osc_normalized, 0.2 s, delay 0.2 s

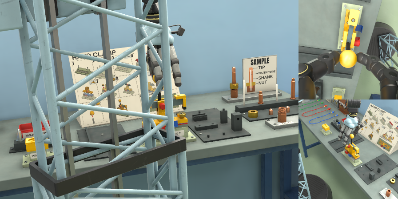R 265 -412 226, 0 0 -100, -96 29 0, 28, tips 0 -27 175, 30 95 176, 0 25 178, -30 95 176. Camera -952 478 585, 79 -55 -28, -59 -81 -7

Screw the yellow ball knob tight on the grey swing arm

[0.004, 0.002, 0.004, 0.000, 0.001, -0.138, 0.61, 0.000, -0.041, 0.013, 0.000, 0.000, 0.000, 0.000, 0.066, 0.019, 0.000, 0.000, 0.000]
